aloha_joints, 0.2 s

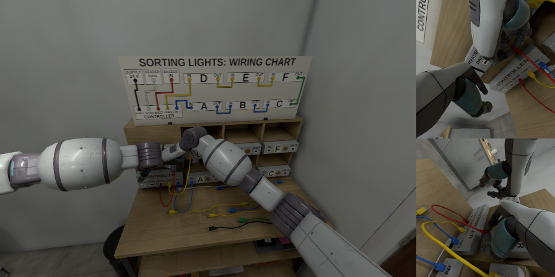R joints 71 10 -53 79 60 -65 -52, 798 178 186, 45 5 -89, -8 100 2, 0, tips 24 47 133, 27 75 135, 9 55 82. L joints 100 52 -99 114 34 -94 72, 701 310 204, 0 46 -89, -96 -25 -13, 11, tips 21 -36 153, 24 -80 155, 9 -54 92. Torso joints 539. Base. Head 0 29. Camera 157 0 694, 88 0 -48, 0 -100 0
[1.742, 0.908, -1.725, 1.983, 0.595, -1.646, 1.258, 0.10, 0.021, -0.036, 0.153, 0.024, -0.080, 0.155, 0.009, -0.054, 0.092, 1.242, 0.169, -0.924, 1.386, 1.049, -1.133, -0.912, 0.00, 0.024, 0.047, 0.133, 0.027, 0.075, 0.135, 0.009, 0.055, 0.082, 0.539, 0.000, 0.000, 0.000, -0.001, 0.501]

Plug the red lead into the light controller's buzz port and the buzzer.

[1.743, 0.909, -1.724, 1.984, 0.597, -1.647, 1.256, 0.10, 0.021, -0.036, 0.153, 0.023, -0.080, 0.155, 0.009, -0.054, 0.092, 1.246, 0.169, -0.922, 1.390, 1.049, -1.138, -0.908, 0.00, 0.025, 0.048, 0.133, 0.027, 0.074, 0.134, 0.009, 0.055, 0.082, 0.539, 0.000, 0.000, 0.000, -0.001, 0.501]
